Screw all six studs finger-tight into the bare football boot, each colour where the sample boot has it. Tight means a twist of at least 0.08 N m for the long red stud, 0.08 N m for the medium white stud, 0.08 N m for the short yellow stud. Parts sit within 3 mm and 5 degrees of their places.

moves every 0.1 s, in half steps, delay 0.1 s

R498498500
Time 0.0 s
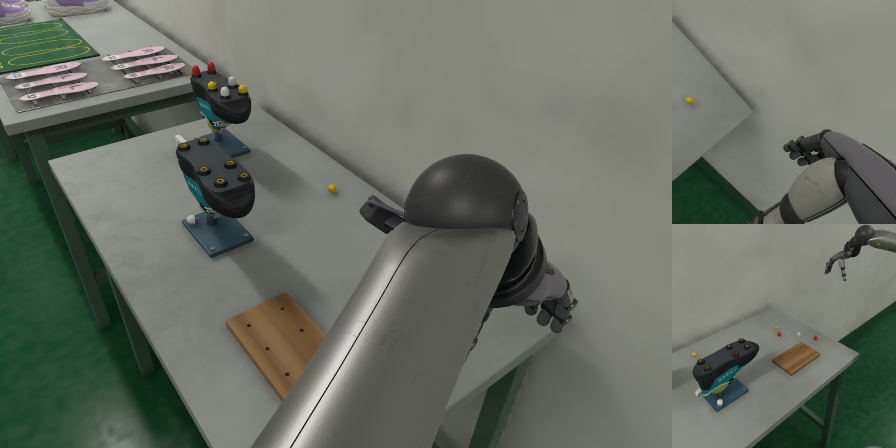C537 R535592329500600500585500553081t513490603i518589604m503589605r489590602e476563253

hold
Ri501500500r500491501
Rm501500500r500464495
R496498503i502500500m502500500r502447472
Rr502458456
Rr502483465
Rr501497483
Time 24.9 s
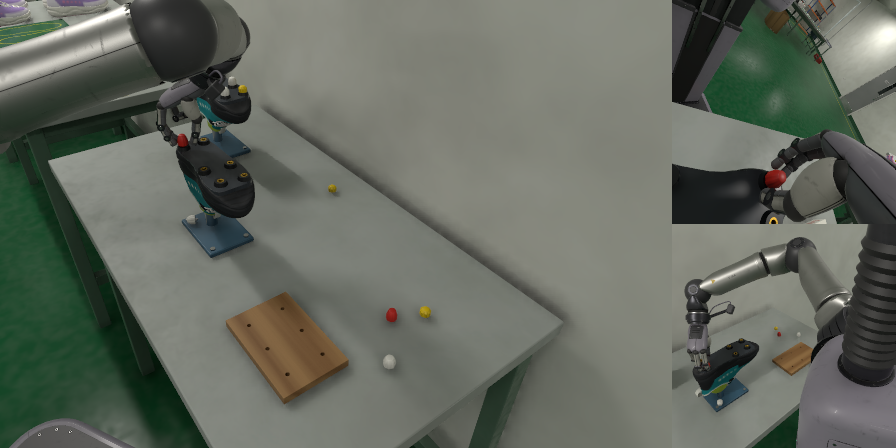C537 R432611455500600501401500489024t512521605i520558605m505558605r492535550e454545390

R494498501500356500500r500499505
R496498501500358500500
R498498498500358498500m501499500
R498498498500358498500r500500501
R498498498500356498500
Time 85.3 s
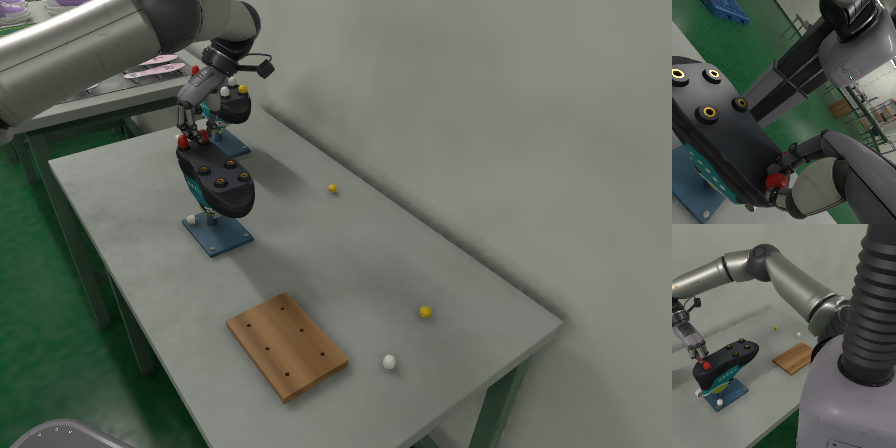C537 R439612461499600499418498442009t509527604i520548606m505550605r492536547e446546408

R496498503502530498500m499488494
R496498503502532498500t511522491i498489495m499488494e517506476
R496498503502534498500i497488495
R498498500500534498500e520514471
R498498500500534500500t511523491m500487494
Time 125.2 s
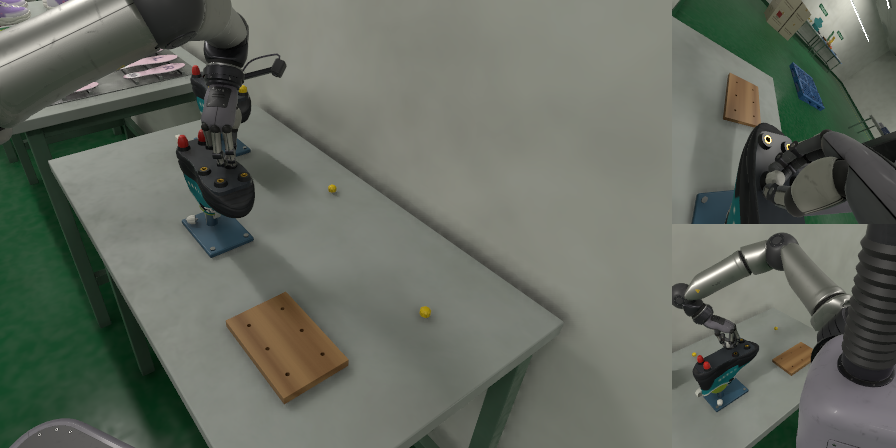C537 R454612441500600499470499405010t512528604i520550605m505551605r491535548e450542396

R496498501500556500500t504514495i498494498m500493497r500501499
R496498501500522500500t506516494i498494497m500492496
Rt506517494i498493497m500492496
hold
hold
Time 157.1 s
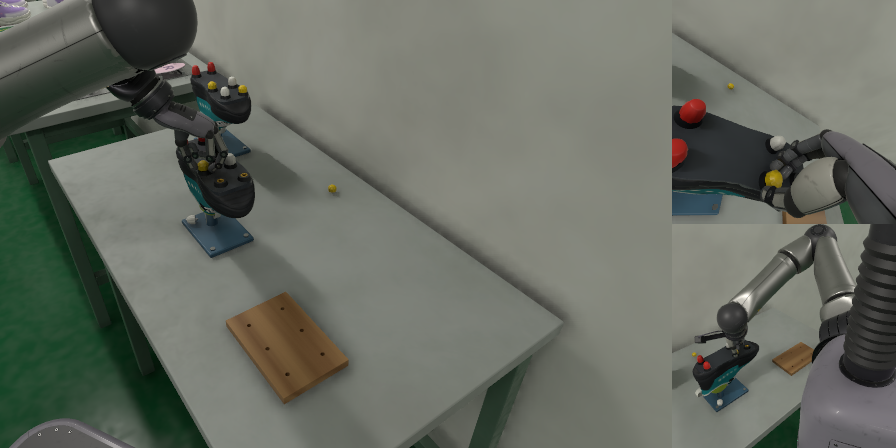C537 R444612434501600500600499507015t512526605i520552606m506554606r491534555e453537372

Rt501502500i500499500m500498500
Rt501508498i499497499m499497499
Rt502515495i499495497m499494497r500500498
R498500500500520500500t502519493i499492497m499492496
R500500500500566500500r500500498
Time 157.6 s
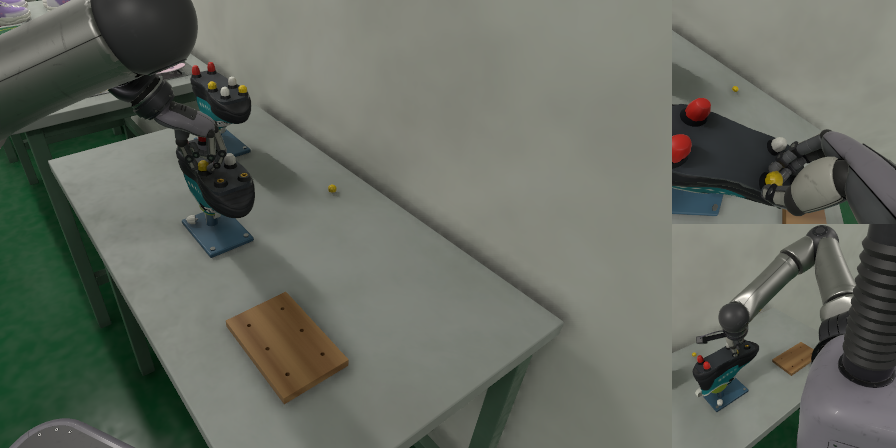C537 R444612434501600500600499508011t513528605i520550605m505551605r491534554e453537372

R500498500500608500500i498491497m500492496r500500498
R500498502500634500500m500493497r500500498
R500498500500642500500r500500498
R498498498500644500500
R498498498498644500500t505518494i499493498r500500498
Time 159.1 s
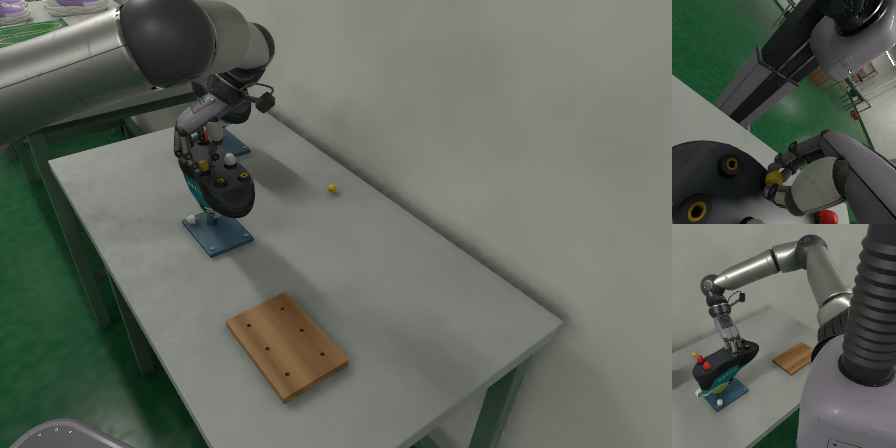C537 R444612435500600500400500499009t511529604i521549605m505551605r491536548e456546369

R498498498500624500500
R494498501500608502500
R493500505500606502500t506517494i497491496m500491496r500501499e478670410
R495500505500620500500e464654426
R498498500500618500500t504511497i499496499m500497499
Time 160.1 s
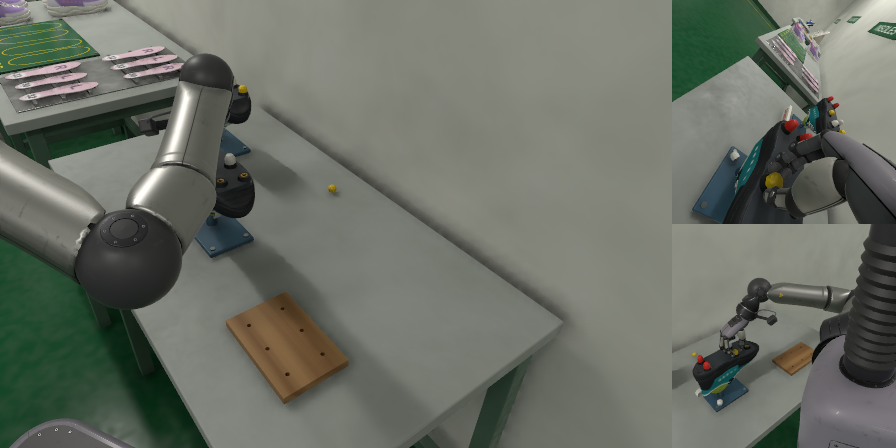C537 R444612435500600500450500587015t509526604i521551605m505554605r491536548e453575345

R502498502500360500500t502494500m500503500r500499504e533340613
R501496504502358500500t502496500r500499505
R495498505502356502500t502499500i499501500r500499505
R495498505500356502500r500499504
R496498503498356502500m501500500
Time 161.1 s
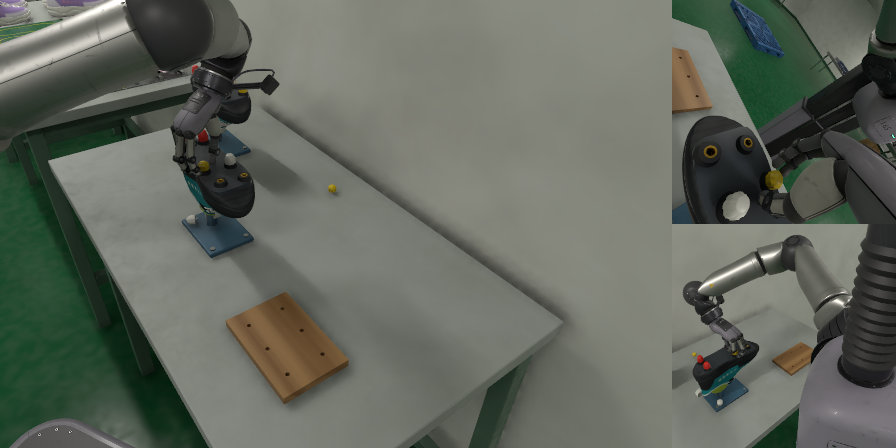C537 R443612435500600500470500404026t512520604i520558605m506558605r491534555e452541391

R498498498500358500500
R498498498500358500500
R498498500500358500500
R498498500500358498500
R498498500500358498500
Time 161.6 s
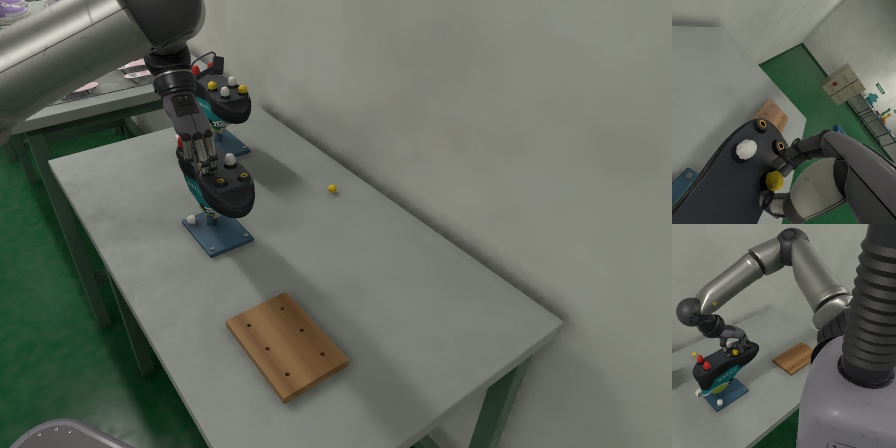C537 R444612434500600500564500423026t512520604i520558605m506558605r491534555e451537388

R496498501500358500500
R496498501500376500500t500505500i500494500m500495500
R496498501500414498500
R496498501500454498500t500505500i500494500m500495500
Rt500504500i500494500m500495500
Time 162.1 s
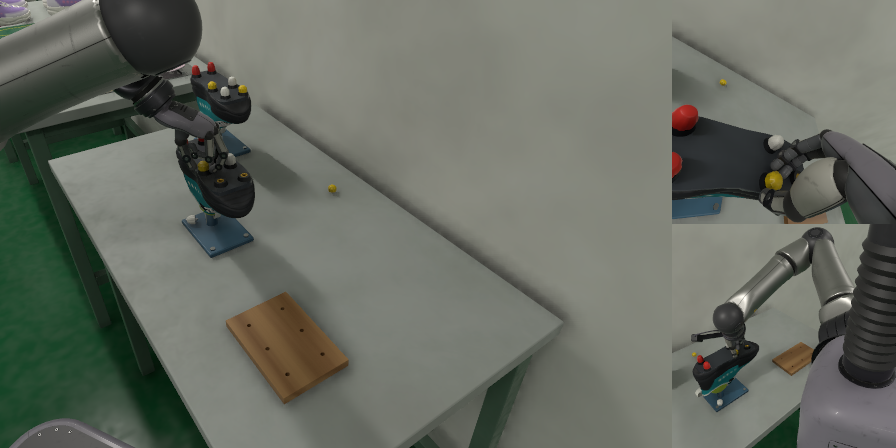C537 R444612434501600500600499506016t512525604i520552606m506553605r491534555e454540372

Rt500504500i500494500m500495500
Rt500499500i500499500m500494500
Rt501506498i499496498m499497498
Rt502513496i499493497m499495497r500500498
R496500501500520500500t502519494i498490497m499493496
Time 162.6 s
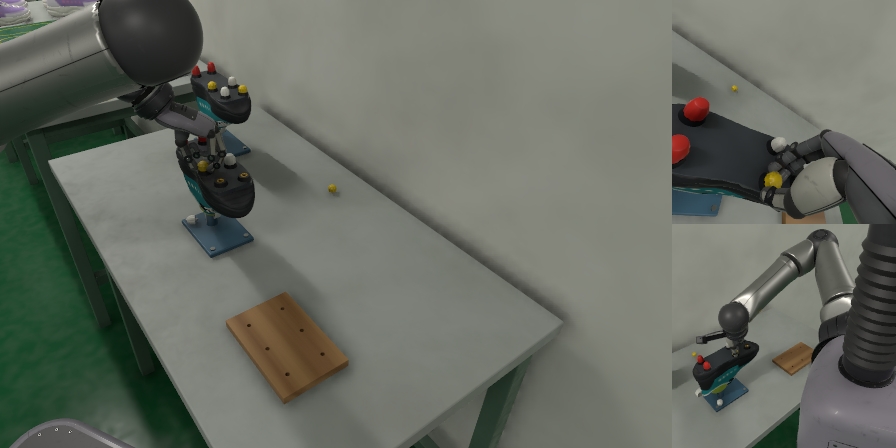C537 R444612434501600500600499508012t512526604i520550606m505550606r491534555e454540371

R498498500500562500500t502515495i499492497m500494497r500500497
R498498500500600500500
R498498502500622500500r500500498
R498498500500628500500t502516494i498492497m499493496r500500498e488500572
R498498500500628500500t503516494m499491496r500500498
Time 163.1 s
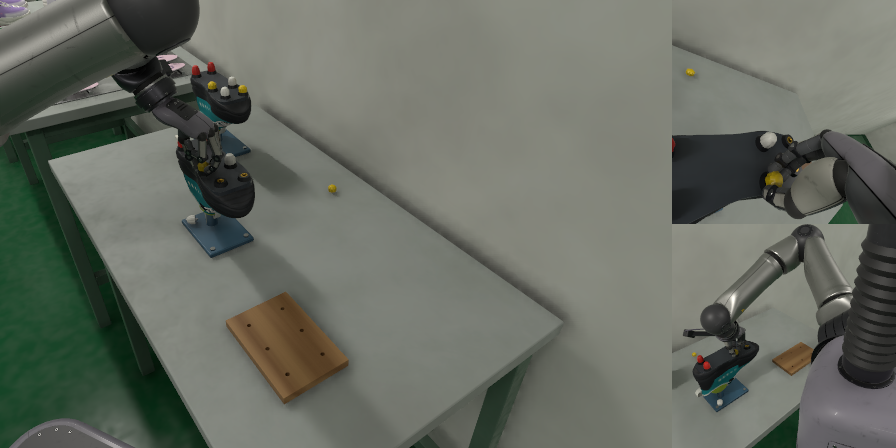C537 R444612434500600500586500450011t511527604i521549605m506551605r491534551e451536387

R498498498500628500500t504516495r500501498
R498498498500628500500r500501498
R498498498500628500500
R496498501500628500500
R496498501500628500500t505514496i498494498m500492497r500501499
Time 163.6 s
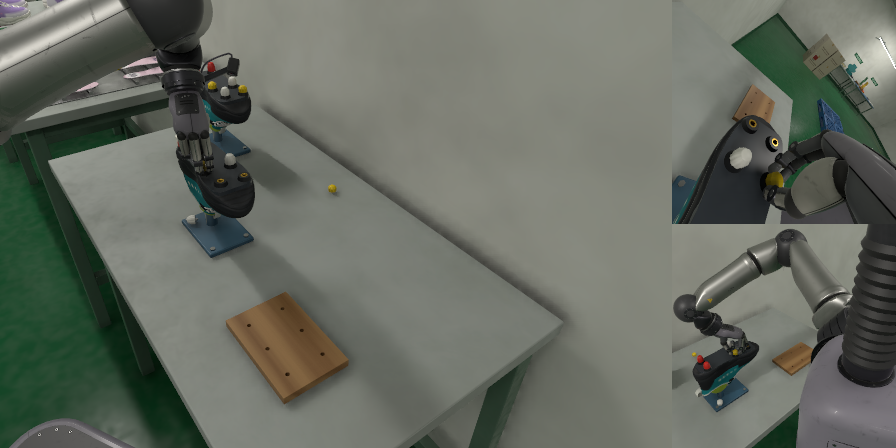C537 R444612435500600500504500400010t511527604i520549605m505551605r491535549e451540392

R496498501500628500500t505515495i498492497m500492496
R496498501500626500500t504516494m500491496r500501499
R496498501500626500500t503513496i499493498m500492497r500501499
R498498500500628500500t503512496m499493497
R498498500500628500500t503511497i498494498
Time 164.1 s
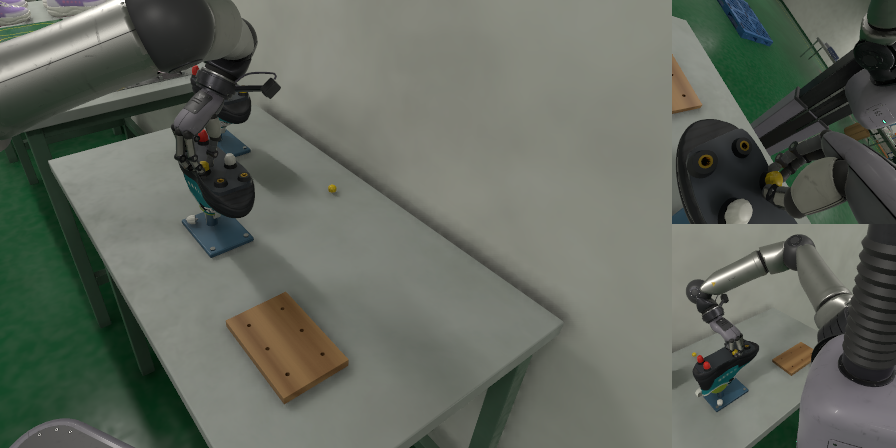C537 R444612435500600500413500450010t512527604i521549606m505551605r491536547e455544381

R498498500500612500500t502506499i499497499m500497499
R496500501500576500500t500501500i500499500m501499500
R496500501500524500500t500499500i500501500m501502500
R496500501500462500500t500498500i500503500m500503500
R498500500498418500500t501497500i500504500m500504500
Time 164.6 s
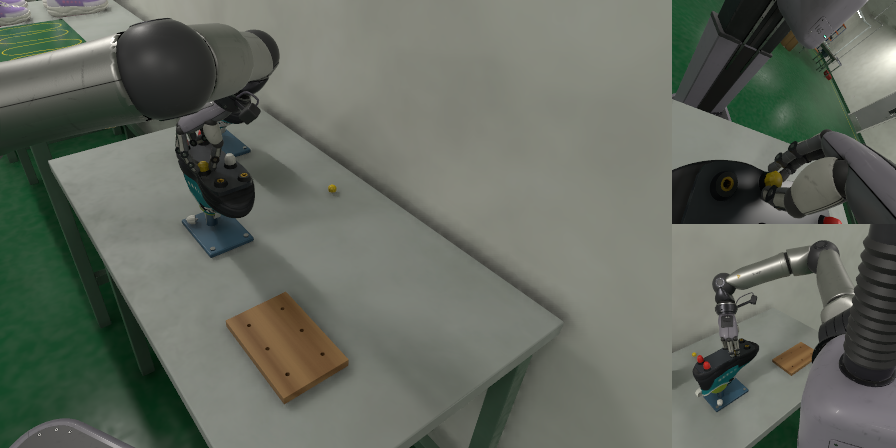C537 R444612435500600500400500492015t512525605i520551606m506553605r491536547e457547371

R498500502498394500500t501495500i500508500m500506500r500499502
R498500502500388500500m500504500r500498505
R498500500500388500500t500498500r500498506e485488569
R498498498500388500500r500499505
R498498498500388500500i499500500r500500504
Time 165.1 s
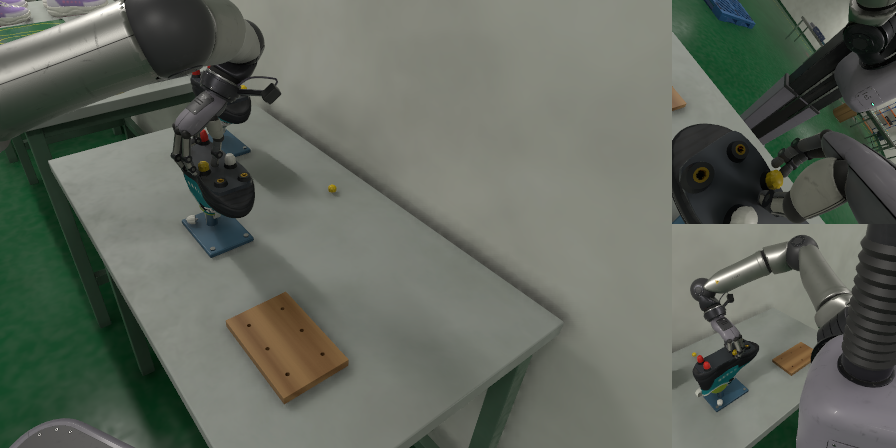C537 R444613435500600500433500426025t512520605i520558606m506558605r491534552e454543387

R496498501500402500500t500507500i499494500m500494500
R496498501500432500500
R498498500500462498500i500493500m500494500
Rt500506500i500493500m500494500
Rt500501500i500497500m500494500
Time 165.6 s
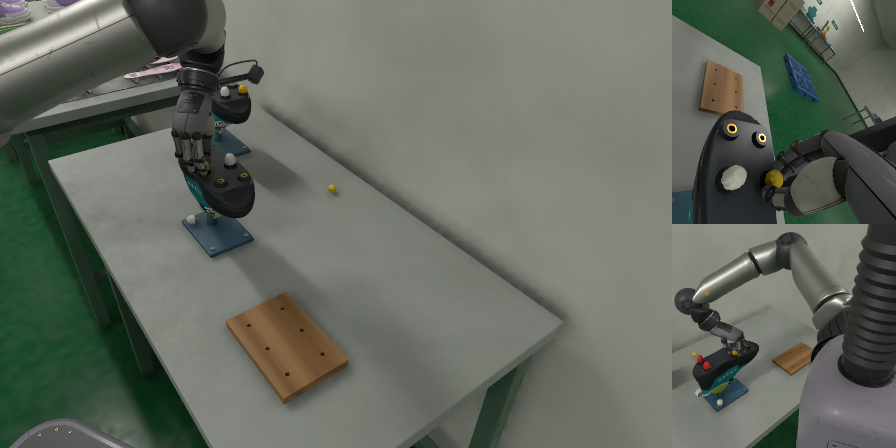C537 R443613435500600500485500401014t512526605i520552606m506552606r491534555e451540392

R498498500500500500500t501506498i500496498m500497498
R498500500t502513495i499494497m499495496r500500498
Rt502520492i498492496m499492495
R498498500500518500500t502518493i498492497r500500498
R498498498500554500500t502517494r500500498
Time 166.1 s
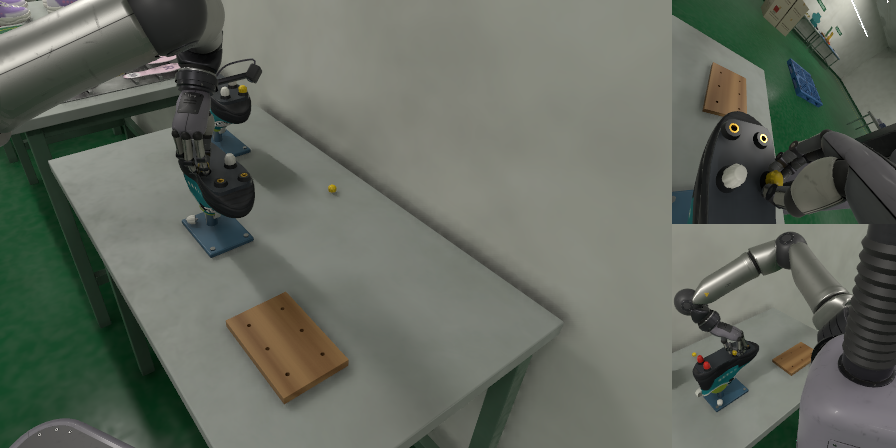C537 R443613435500600499483499401010t512528604i520550605m505551605r491534553e451541392

R498498498500588500500t502511496i499494498m500493497r500500498
R496498499500606500500r500500498
R496498501500612500500t503512496i499495499r500500498
R498498500500612500500i499496499r500500498
R498498500500594500500
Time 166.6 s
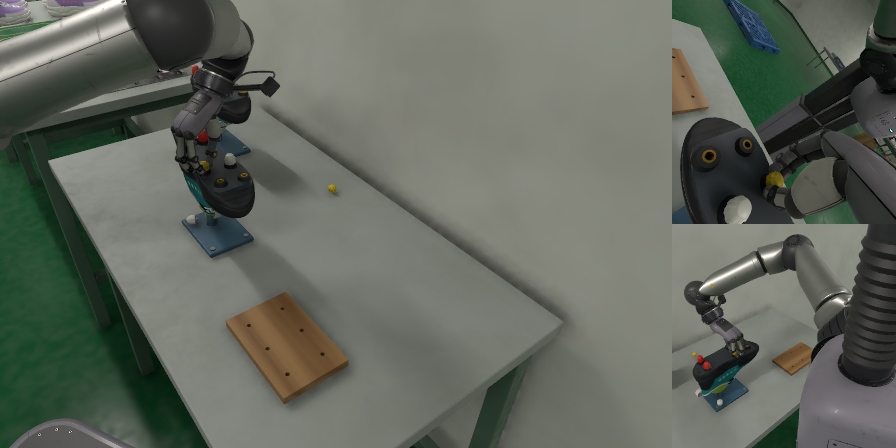C537 R444613435500600499419499441011t510528604i520550605m506551605r491534550e455544383

R498498500500558500500t506513496i499495498r500501498
Rt508514496i499494498m499492497r500501498
Rt508516495i499494498r500501498
Rt509517494i499493497m499491496
Rr500501499
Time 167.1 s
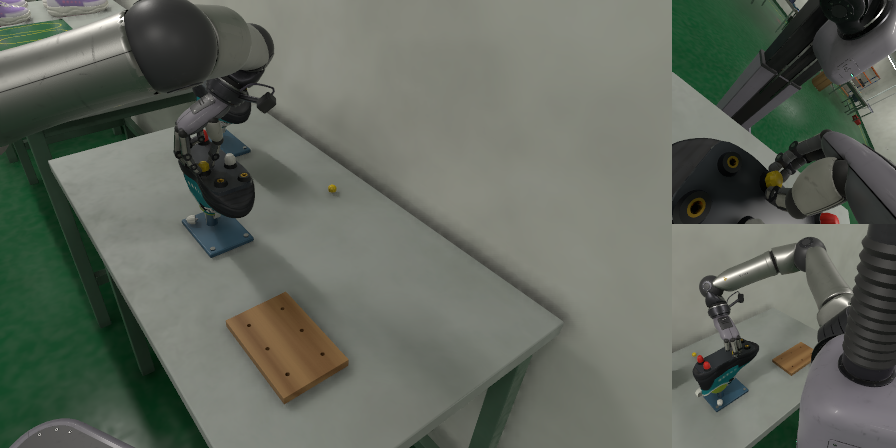C537 R444613436499600500407499463009t509528604i520549605m505551605r491536547e456545378

R498498498500506500500t510525490i497489496m500487494
R496498499500516500500t511535481i496483493m499482490
R496498499500528500500t512535480i496482492m499481489
R498498498500532498500t512534481i498483492
R498498498500534498500t513532483i498485493m498482490
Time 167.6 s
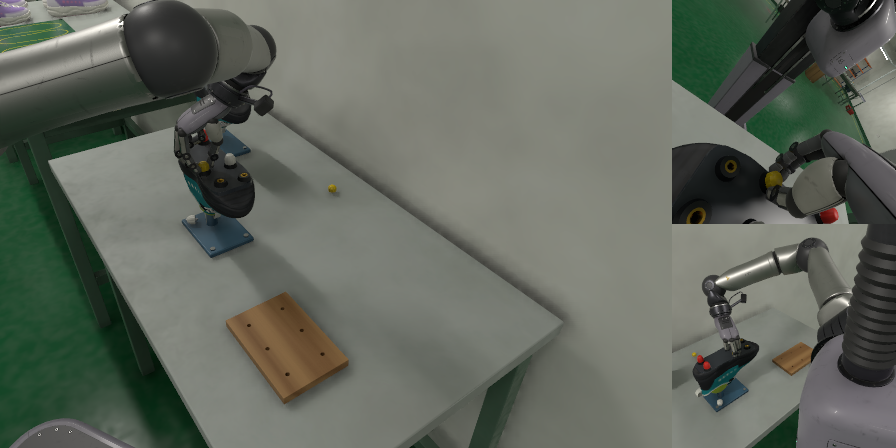C537 R444613436499600500403499476007t508530604i522548605m505549605r491536547e456546375

R497498496500534498500t513529485i496486494m500486492
R497498494500534500500t512527487i495487494m500490495
R497498494500534500500t512524489m499490495
R497498492500534500500t512523490i494488495m498490496
R495498497500534498500t515521491i495489496m500491496
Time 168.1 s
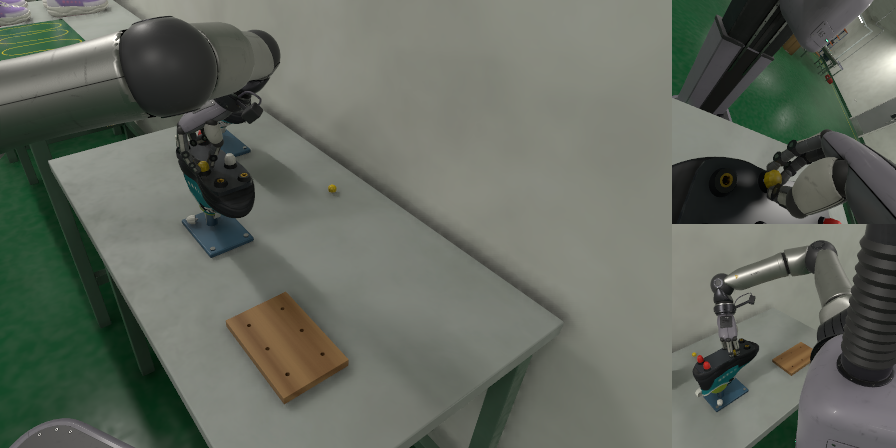C537 R444613436499600500400499502006t507530603i522548605m504549604r491536547e457548368

R495498497500534498500i496489496
R498500498500534500500t516521491i497490496
R497500496500534500500t515520492m500491496
R498500498500534500500t515519492m500492496
R496500499500534498500
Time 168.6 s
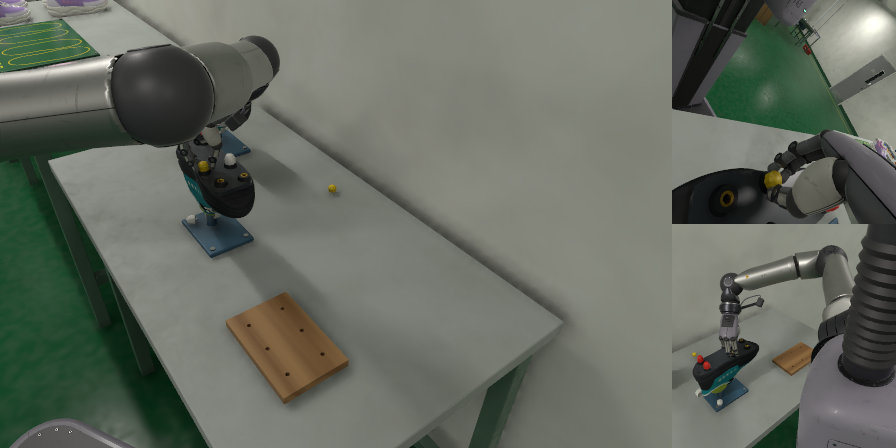C537 R444613436499600501405499530007t507529603i521548605m506550605r491536547e457552361

R498500498500534498500t515519493i497491496m499491496
R498498498500534498500t517521491i497490495m499489495
R498498498498536500500t518523490i497489495
R498500500500536500500t518525489m499487494
R498500500500536500500t517527487i497488495m499486493
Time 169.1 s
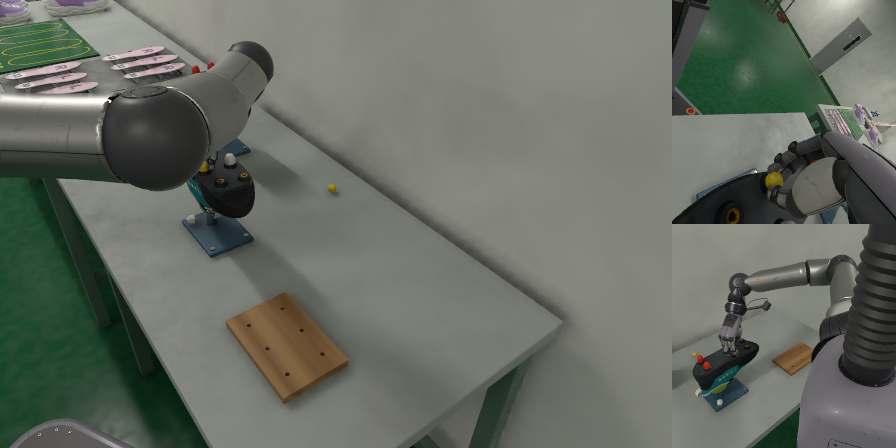C537 R444613435499600501415499553008t507529604i521547604m505551605r491536547e456560353

R498500502500534500500
R498500502500534500500m499485493
R498500502500534498500t518526488e491544475
R498500502500536498500
R498500502498536498500t518524489i496491496m498485493
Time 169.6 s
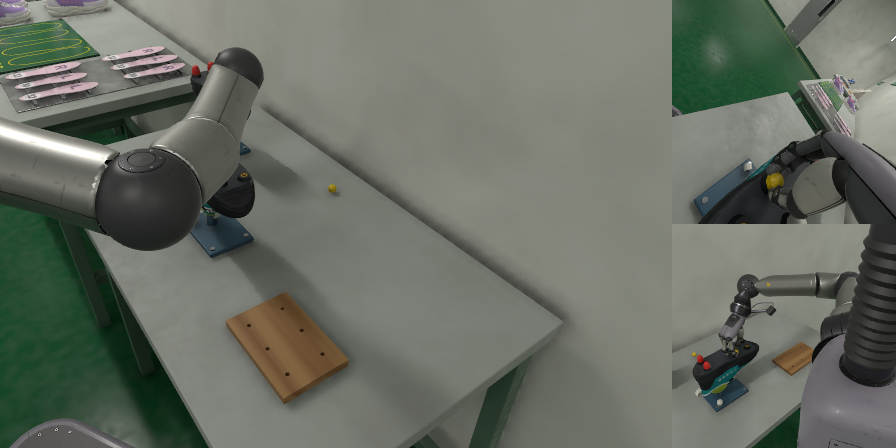C537 R444613435499600501432499573006t505530603i521545604m506552605r491536547e454571347

R500500502498536500500t518523490i496492496m498486493
R500500502500536500500t519522491i497493497
R498498500500534500500t518521491
R498498500500534498500t518522491i497490496
R498500500498534500500
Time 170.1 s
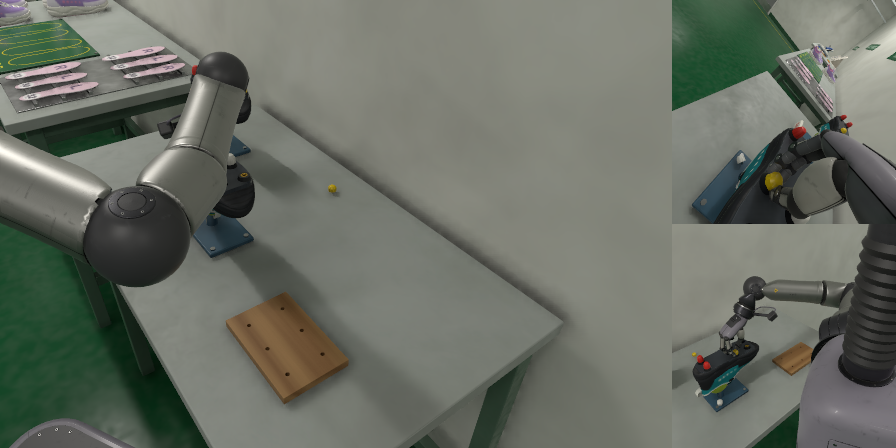C537 R445613435499600501453499588006t504531603i520547605m505550604r491536547e451577343

R498500500500534500500
R498498498500536500500
R500498498500530498500
hold
R500498500500508498500t512517494i499493497m499490496
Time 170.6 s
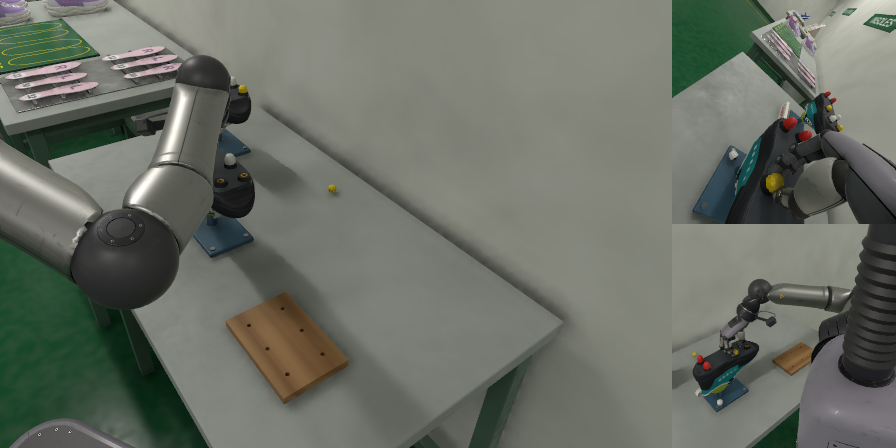C537 R444613435499600501472499596004t501532602i519547605m505550604r491536547e449581340

hold
Rm500491496
Rt513515495
Rt513513496i498495498m500492497
R500496500498496500500t512504499i499501499m500498498r500499503
R504490499498488500500t510494502i500507500m500504500r500498506
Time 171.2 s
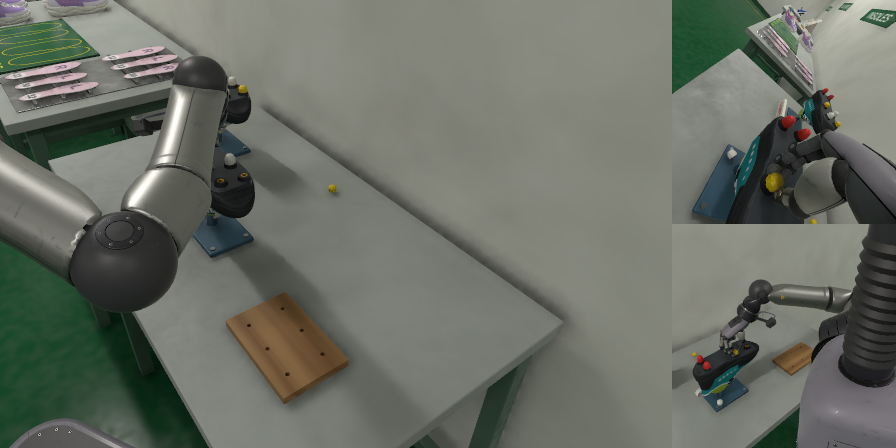C537 R445613435499600501472499596005t502532602i521548604m505551604r491536549e449581340

R512478500498476498500t509487503i501512501m500508501r500499506
R524468501500460498500t510487502i500510500m500508501r500499505
R543464504500440498500i499506500r500499503
R560468510500420500500t502497500i499502500
R573476514500404500500i499500500
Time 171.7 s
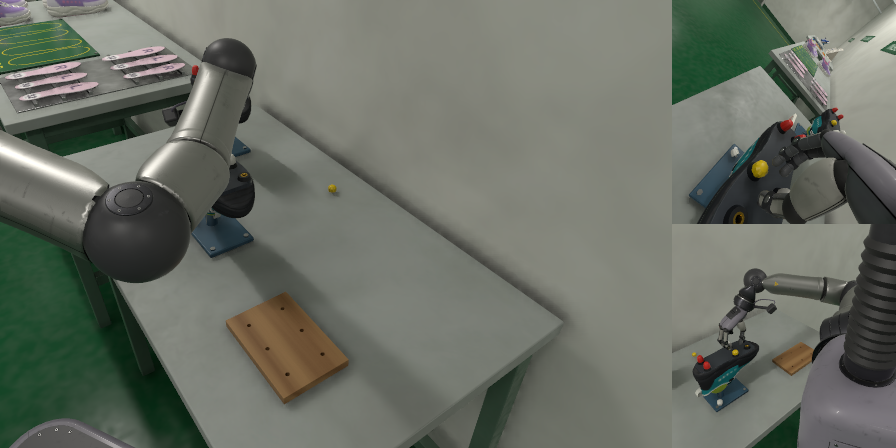C537 R454606436499600500435500576029t513519604i520560605m505559605r491534555e454571346

R577486520502394498500i500499500
R574498524502386498500
R567508529504380499500
R559520532504376499500
R555530533504376499500
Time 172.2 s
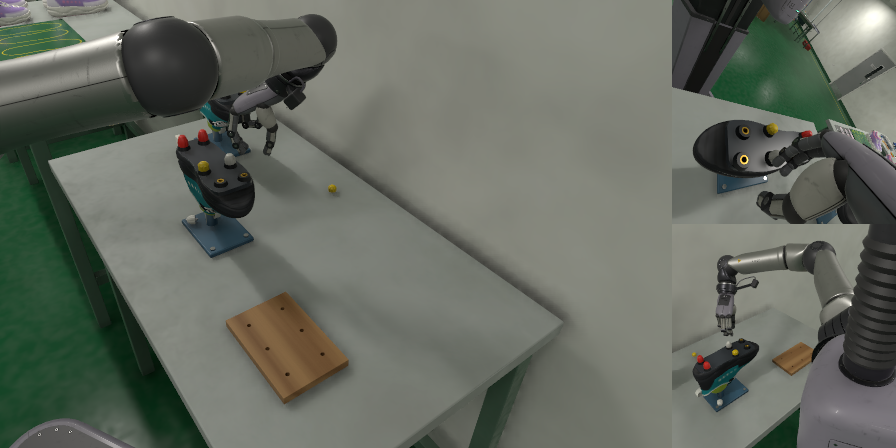C537 R468607440500600501400500505028t513519604i520559605m505559605r491534555e456547379

R549536534502374500500
R543538535500372498500
R539540535500370498500
R537540537499370496500
R535540538501370496500
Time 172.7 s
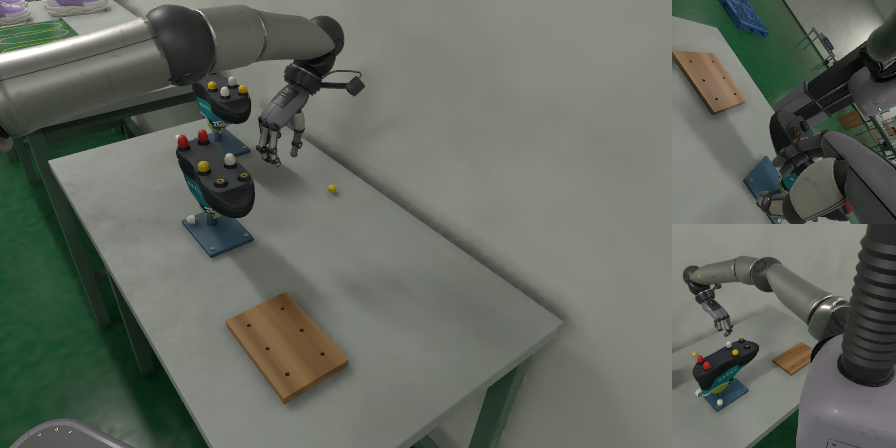C537 R477616448498600501441500420028t513519604i520559605m505559605r491534555e447557411

R536538540501368496500
R538538541501368496500
R536538546499366496500
R537536549501366496500
R534536554501366496500
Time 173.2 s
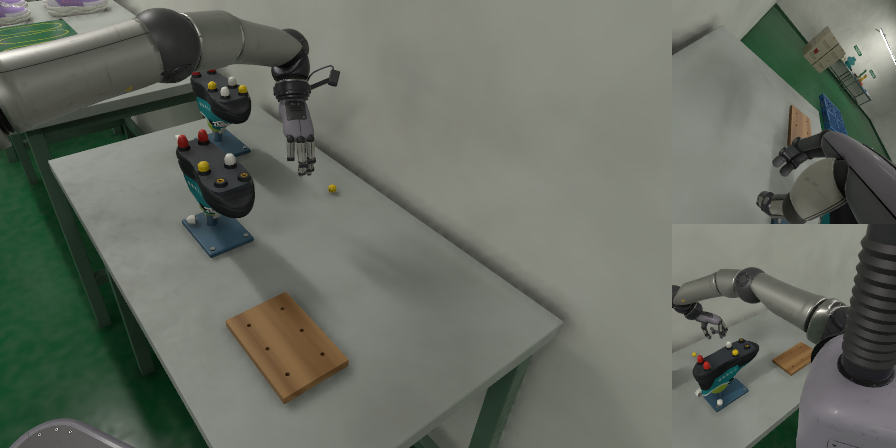C537 R486627459498600500547501411028t513519604i520559605m505559605r491534555e442557417

R534536556502366498500
R532538558502366498500
R533538562504366497500
R531538564504372497500
R529540567504382499500
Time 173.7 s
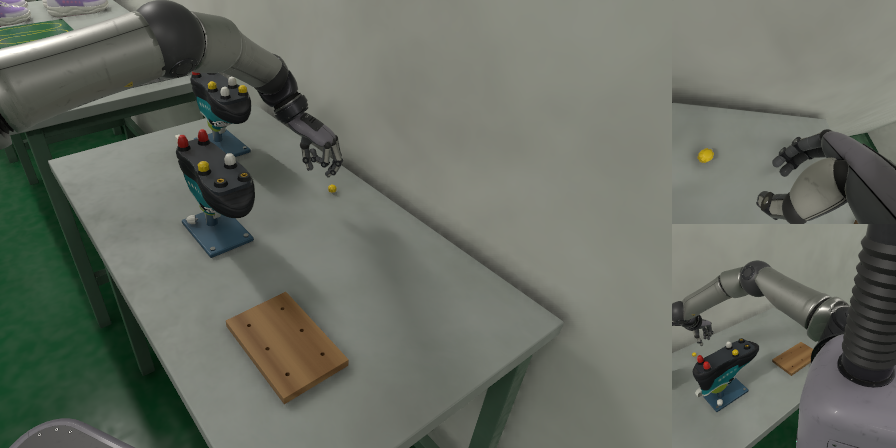C537 R493635470499600499599501483028t513519604i520559605m505559605r491534555e445556412

R527538563502398500500
R521534554504418497500
R518528540504440497500
R510520527504460497500
R506512517504476499500
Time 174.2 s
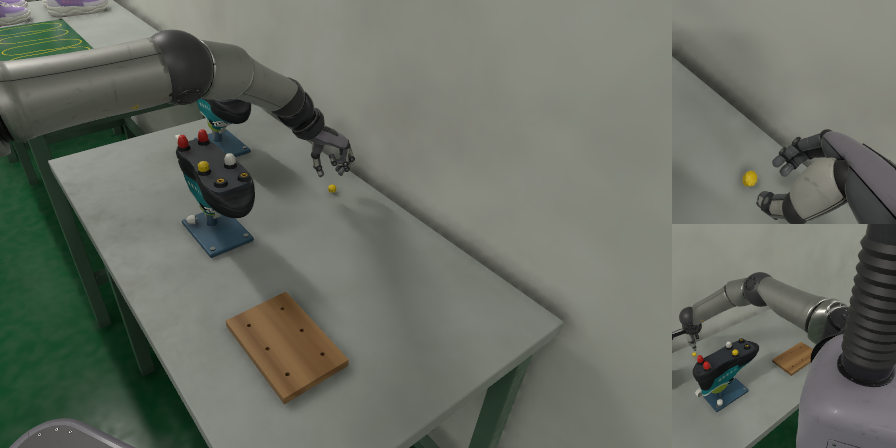C537 R498644481499600498591501541028t513519604i520559605m505559605r491534555e446565412

hold
hold
hold
hold
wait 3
R498496498
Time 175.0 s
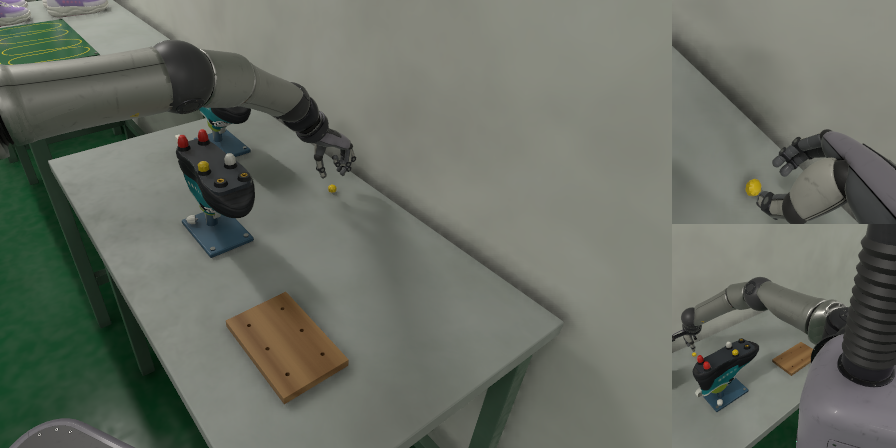C537 R498645483499600500589501545028t513519604i520559605m505559605r491534555e446567412

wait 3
R498516498
R497534496i500501500
R495546497t500505499i500499500m500498499
R498540498t500503500i500498500m500497500
R498530500t500504500i500496500m500496500
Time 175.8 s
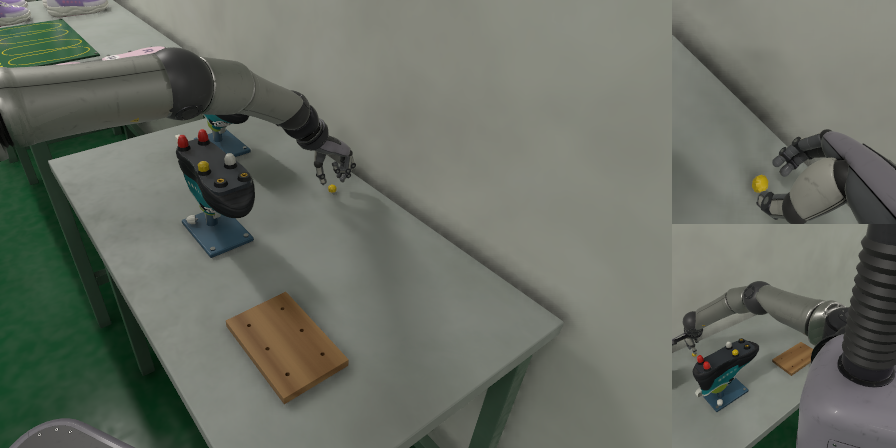C537 R498651482499600499589501545025t513521604i520559605m505558605r491534555e445572414

R498518500i500496500m500496500
Rt500503500i500496500m500495500
R498502498t500503500i500496500m500496500
Rt500503500i500496500m500496500
Rt499503500i500496500m500495500
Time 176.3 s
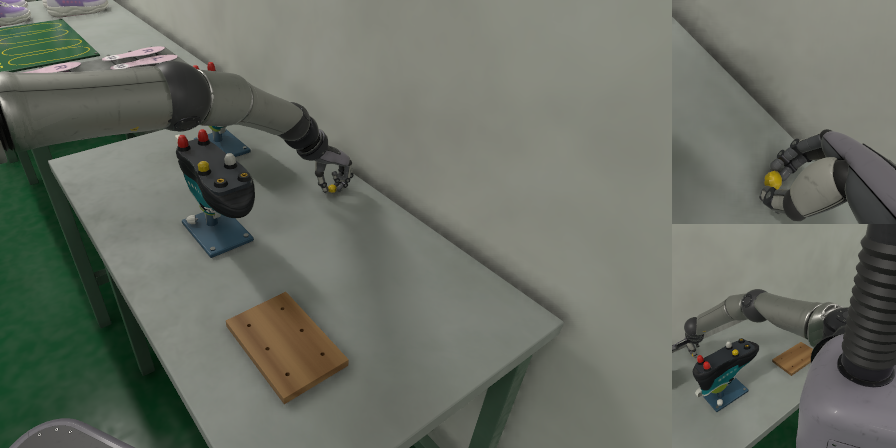C537 R498654482499600500589501545014t513525604i520552605m505551605r491534555e444574415

Rt499499500i500496500
R498494498t500502500i499500500m500500499
R493482493t501508498i499499499m500499499r500500499
R486464484t501513496i499497498m500497498r500500497
R473438467500498500500
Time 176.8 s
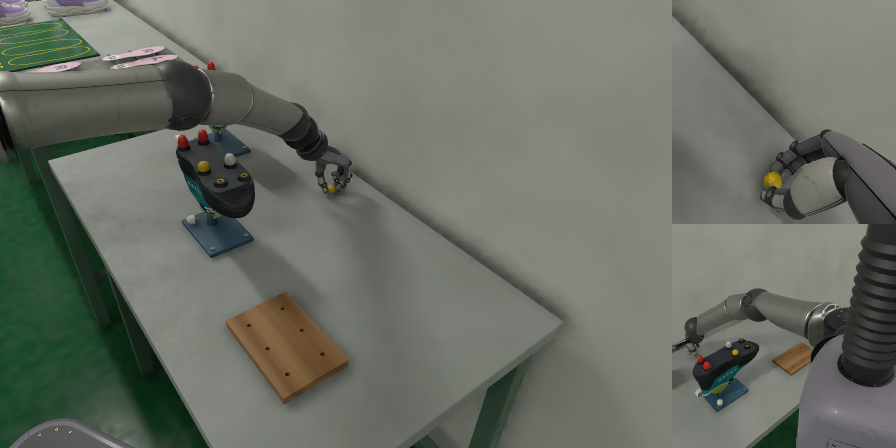C537 R498653482500600499589501545012t513527604i520552605m505550605r491534555e446570413

R461420451500494500500t501510497i499494498m500494498r500500498
R451408434500486500500t501509498r500500498
R441404421500478500500r500500498
R436406414498470500500i499494499r500500498
R434410412498466500500
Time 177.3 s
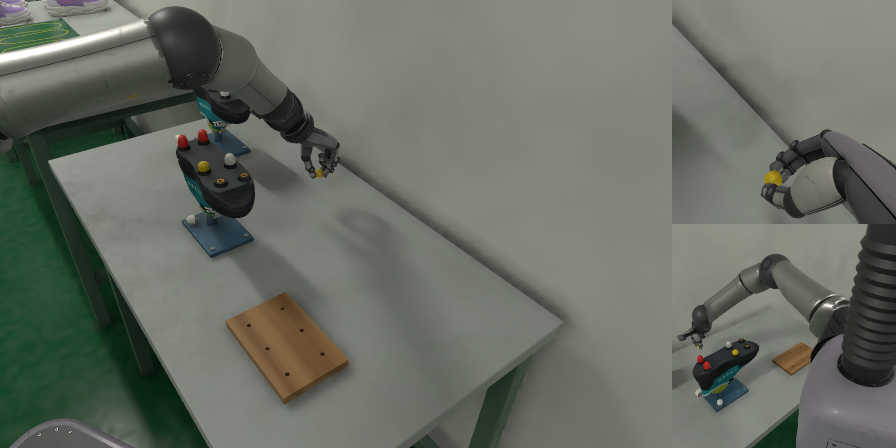C537 R489635469500600500584500554011t514527604i520551605m506549605r491534551e454548392

R433414410498462500500t500510497m499496498r500501498
R436418412500462500500e507492346
R441430421500468500500e503524358
R449442434498474500500i499495498r500501498e503570372
R454450444498478500500e501630387
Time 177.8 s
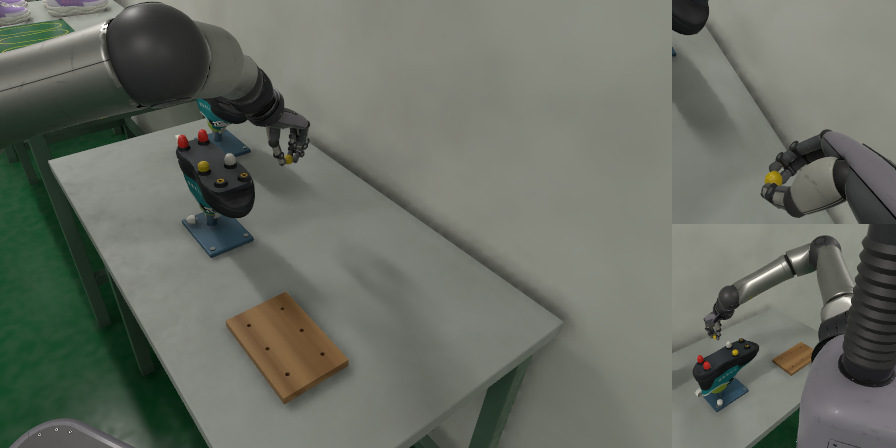C537 R474616449501600501566499575010t514527604i520551605m504549605r491535548e456549360

R456454443498482500500e489682407
R453454438498486502500e474682431
R457458433498490500500e465640450
R461468435e466582456
R470480442e469550462
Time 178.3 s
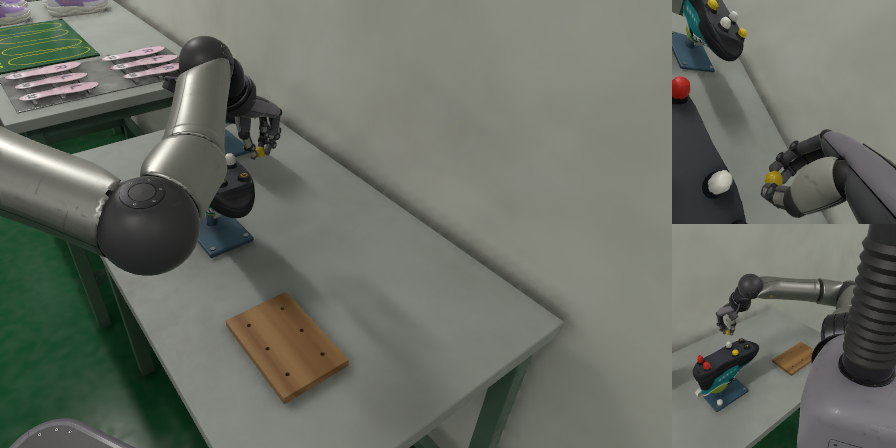C537 R465606436501600501558499581010t514527604i520551605m504549605r491535547e451582344

R480494456e476530471
R488502471t499510497r500501500e483518480
R494506487e492504489
hold
hold
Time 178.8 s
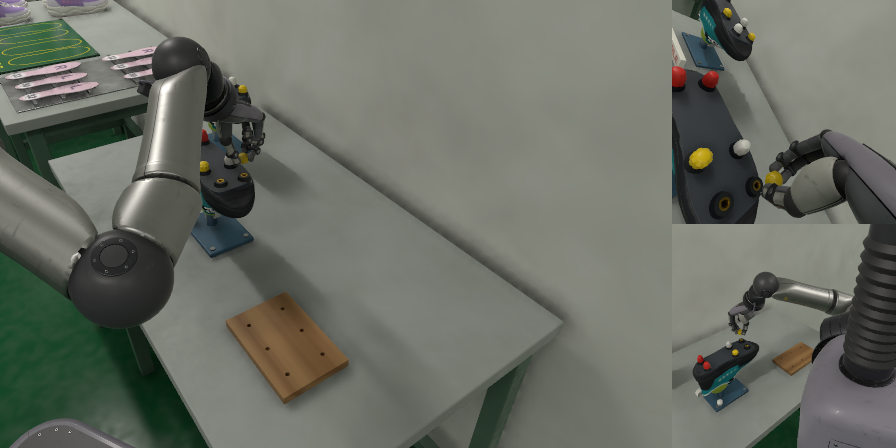C537 R462606429501600500558499581010t513528604i520550605m504550605r491536547e447586339

hold
hold
hold
R498502502
hold
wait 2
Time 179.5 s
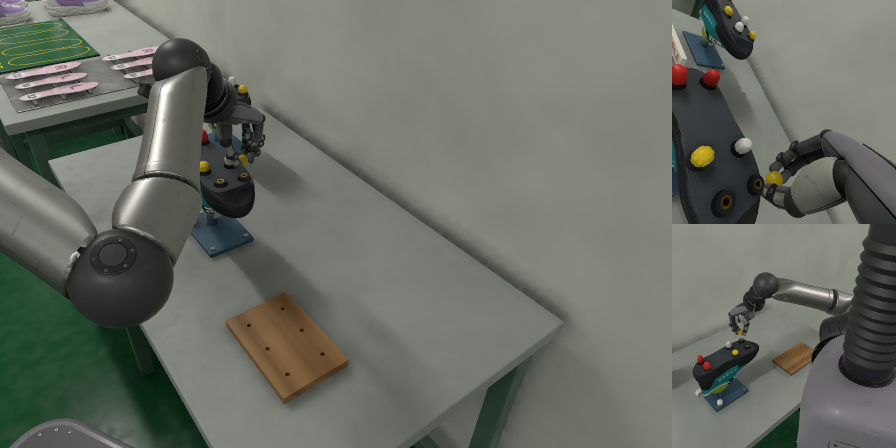C537 R462606430501600500558500581010t513528604i520550605m504550605r491536547e448585339

R499508504
R497518505t500514495i499494498m500493497
R497524505t500515495i499493498
R496522503
R498518502
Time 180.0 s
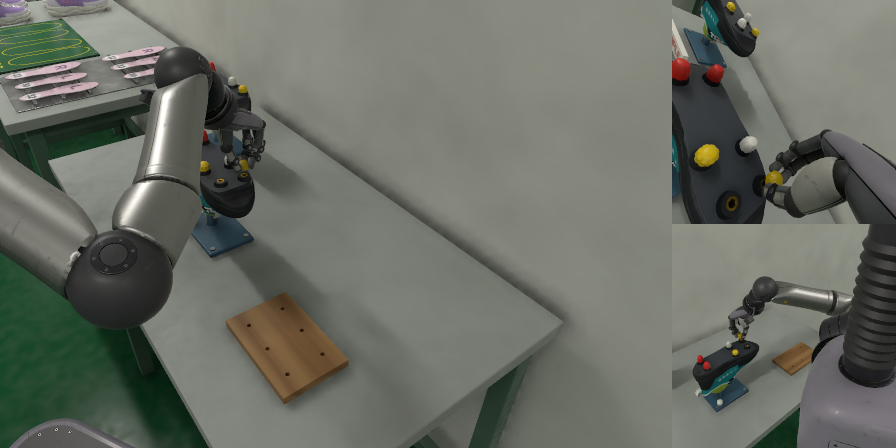C537 R462610430501600500558500581009t513528604i520550605m504550605r491536547e447586339

R498512500
R498506502
hold
hold
R498504502498546500500
R498504502498594502500
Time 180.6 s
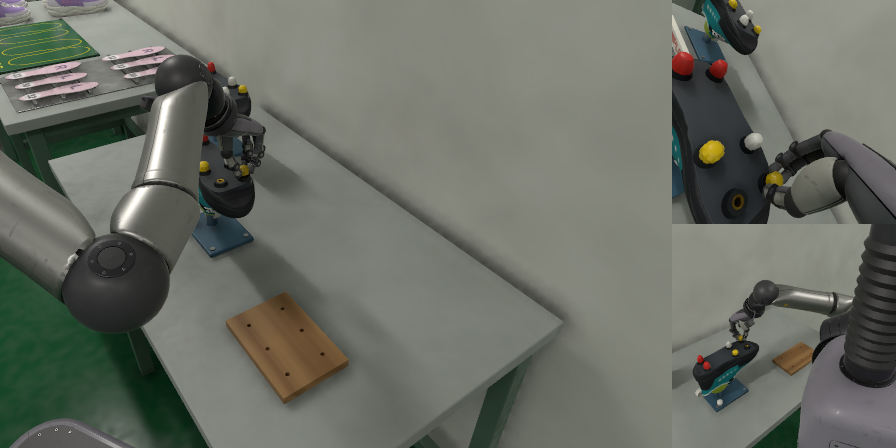C537 R462611430501600500563500577009t512528604i520549605m504550605r491536547e448585339

R500504502500626500500
R502502502500632498500
R502502500500636498500
R502502500498642498500t503515495
R500502500498644498500
